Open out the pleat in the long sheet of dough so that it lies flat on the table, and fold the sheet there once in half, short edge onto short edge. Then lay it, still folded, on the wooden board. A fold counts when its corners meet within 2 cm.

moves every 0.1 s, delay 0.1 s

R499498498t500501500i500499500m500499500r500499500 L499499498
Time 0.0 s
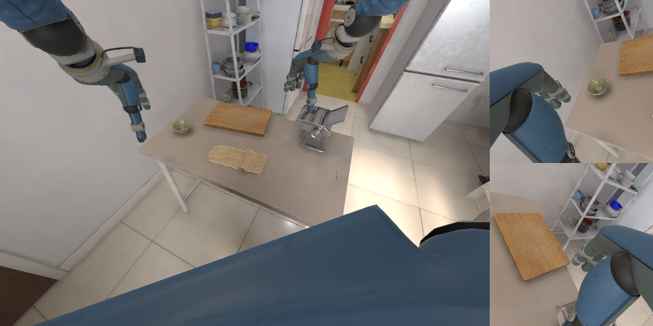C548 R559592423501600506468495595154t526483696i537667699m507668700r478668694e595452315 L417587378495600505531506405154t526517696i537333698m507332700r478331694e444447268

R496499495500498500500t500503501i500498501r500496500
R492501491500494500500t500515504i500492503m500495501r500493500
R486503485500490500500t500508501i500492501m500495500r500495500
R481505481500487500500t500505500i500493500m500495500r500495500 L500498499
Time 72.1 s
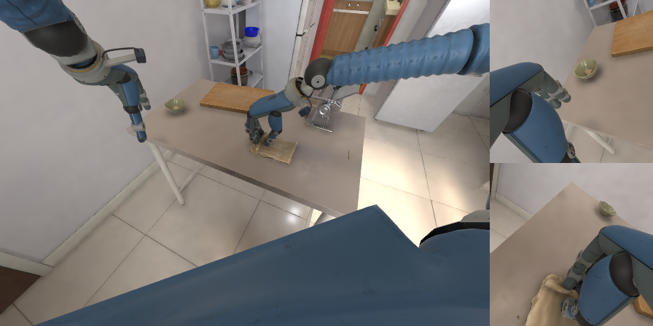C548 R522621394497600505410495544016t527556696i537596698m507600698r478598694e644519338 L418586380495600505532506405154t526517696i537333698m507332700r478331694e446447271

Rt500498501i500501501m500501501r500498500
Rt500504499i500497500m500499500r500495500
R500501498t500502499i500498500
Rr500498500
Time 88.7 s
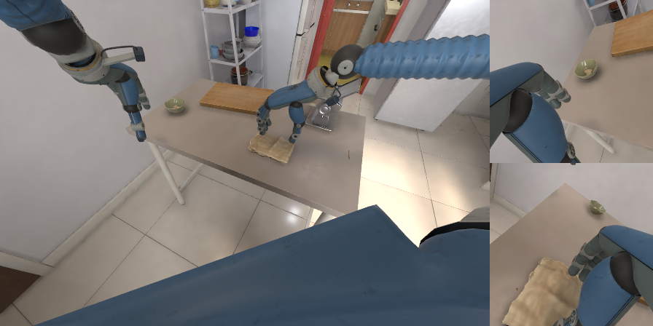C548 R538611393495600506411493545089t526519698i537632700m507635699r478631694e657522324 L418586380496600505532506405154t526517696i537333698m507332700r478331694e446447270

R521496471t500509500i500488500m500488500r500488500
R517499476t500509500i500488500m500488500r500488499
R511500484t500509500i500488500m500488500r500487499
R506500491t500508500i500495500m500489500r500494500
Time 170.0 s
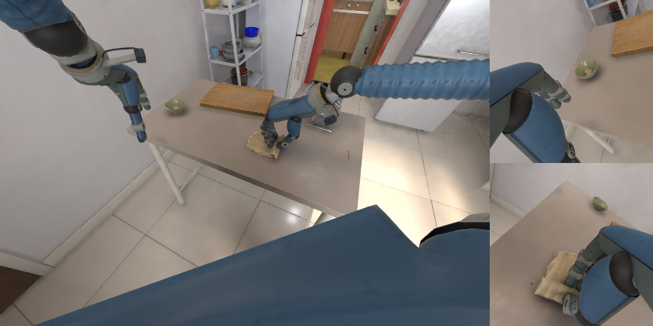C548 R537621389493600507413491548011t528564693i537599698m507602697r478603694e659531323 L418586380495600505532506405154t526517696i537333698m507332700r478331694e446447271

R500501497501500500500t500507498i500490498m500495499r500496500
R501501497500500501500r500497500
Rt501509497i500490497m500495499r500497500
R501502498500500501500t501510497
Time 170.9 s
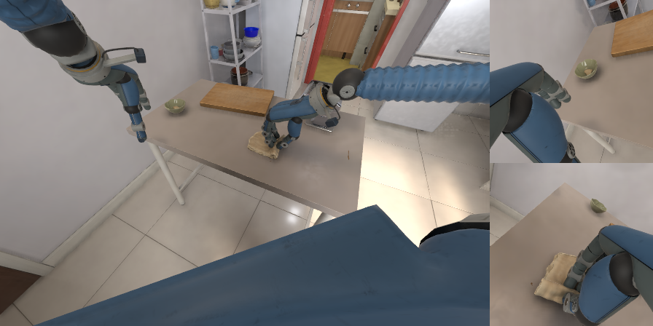C548 R537622389491599509413488548006t528565693i537596698m507597698r478596694e661532322 L418586380495600505532506405154t526517696i537333698m507332700r478331694e446447271

R501502497500500500500t500512496i499489497m500495499r500498500
Rt500513496i499488497m500495499r500498500
hold
Rt501514495i500488496m500494498r500498500
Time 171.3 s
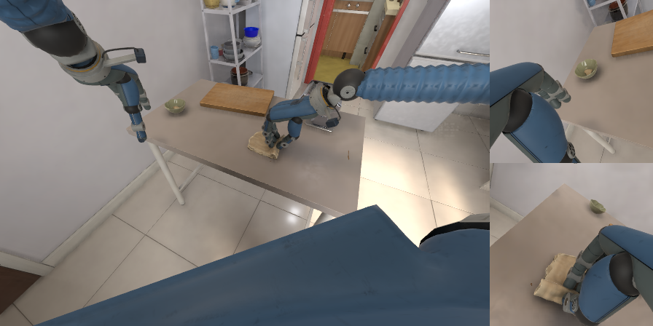C548 R537621389490599509413487548005t528564694i537595699m507596698r478594694e661532321 L418586380495600505532506405154t526517696i537333698m507332700r478331694e446447271

Ri500487496r500498500
Rt501515495
hold
Rm501494498r500499500
hold
Ri500486495
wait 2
R500502497
R500501497
R500499497
R500498497m500494498
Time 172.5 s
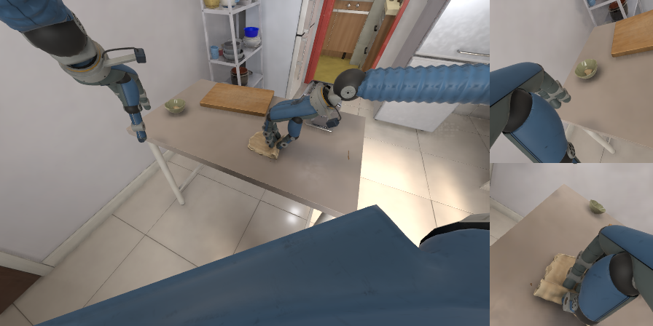C548 R537621389490599509413487548004t529565695i537594699m508595698r478591694e661532321 L418586380495600505532506405154t526517696i537333698m507332700r478331694e446447271

R500497497
R500495498m500494498
R500492498t500516495
R500489499r500499500
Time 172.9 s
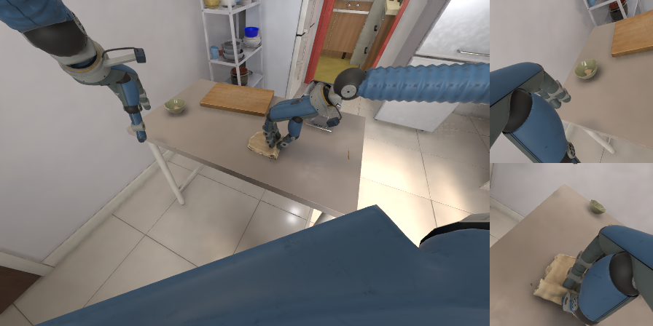C548 R537621389490599509413487548004t529564695i537594699m507594698r478591694e661532321 L418586380495600505532506405154t526517696i537333698m507332700r478331694e446447271

R499485500m500495498
R497482500501500501500i499486496m500494498
R496479501t501516494i499485496r500499500
R494477502502500502500
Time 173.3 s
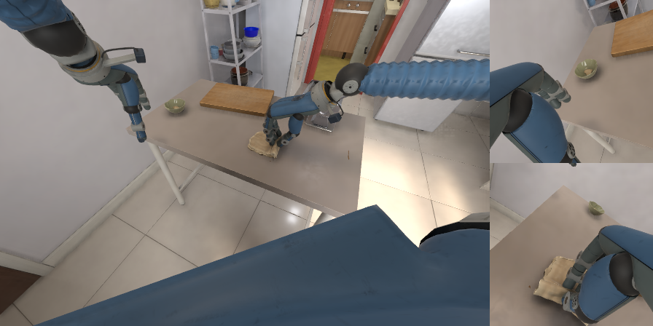C548 R537617389490599509413487548003t529565695i537594699m507593699r478590694e661531320 L418586380495600505532506405154t526517696i537333698m507332700r478331694e446447271

R492475504502500503500t501518494i499485495m500493498r500498500
R490474504502500504500i499485495
R488474505502500505500t501519493
R486474506503500505500t501519493i500484494m501493497r500498500
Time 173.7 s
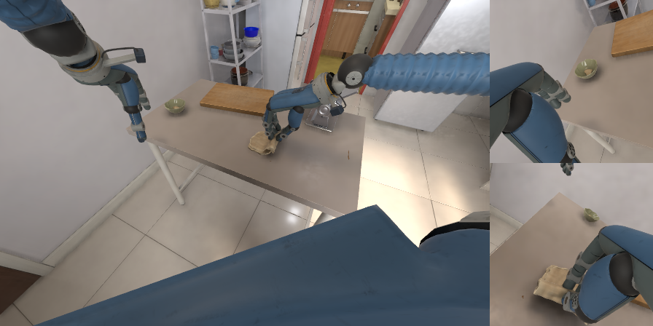C548 R535610390487599511414484548002t528565696i537594700m507591699r478589694e662530320 L418586380495600505532506405154t526517696i537333698m507332700r478331694e446447271

R486476506503500504500i500483494
R487479505503500504500
R491485503
hold
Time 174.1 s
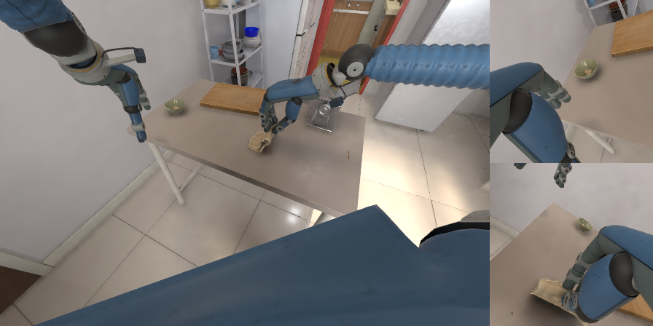C548 R531603393483598513414479547002t529565696i537593700m507591699r478587694e661528321 L418586380495600505532506405154t526517696i537333698m507332700r478331694e446447271

hold
hold
hold
R496492500
R493487501
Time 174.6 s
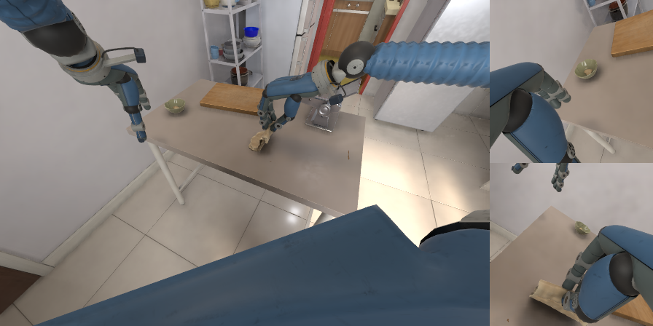C548 R529602393481597514415477547002t529565696i537593700m507591699r478587694e661528321 L418586380495600505532506405154t526517696i537333698m507332700r478331694e446447271

R491482503
R490481503501501501500
R489480504e492496509
R489479505
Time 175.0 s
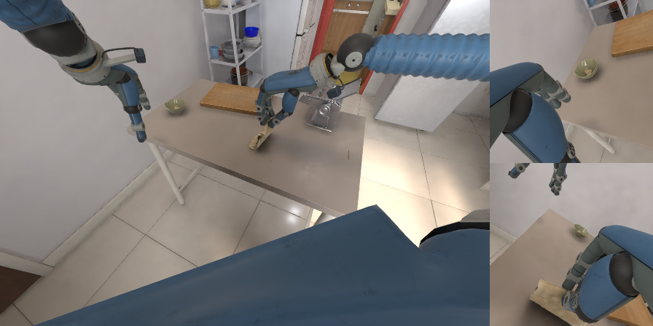C548 R527597395481597514415476547002t529565696i537593700m507591699r478587694e659526322 L418586380495600505532506405154t526517696i537333698m507332700r478331694e446447271

R487478507501501501500
R486477509501502501500
R485476512501503501500
R484476513501505501500
